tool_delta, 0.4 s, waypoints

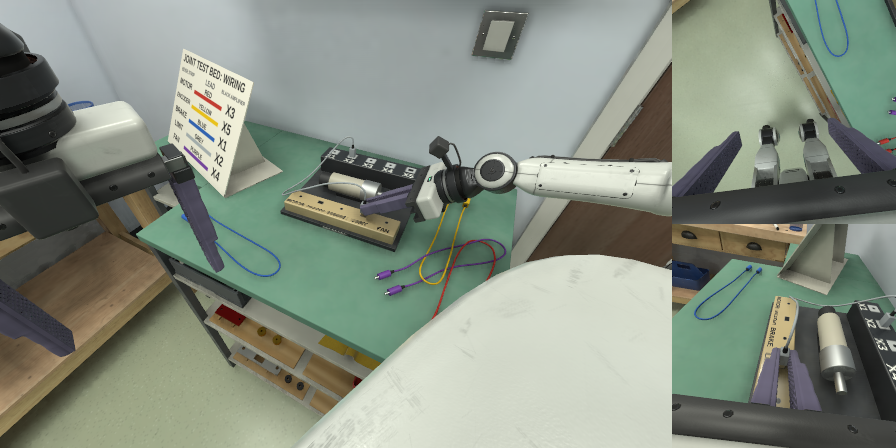R 74 415 488, -75 57 35, 42 0 91, 13. L -188 244 156, 0 100 0, 76 0 65, 128. Base. Head -40 44. Camera 489, 0 69 72, 100 0 0

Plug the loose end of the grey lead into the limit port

R491500505501499501487 L500500500 B500500500
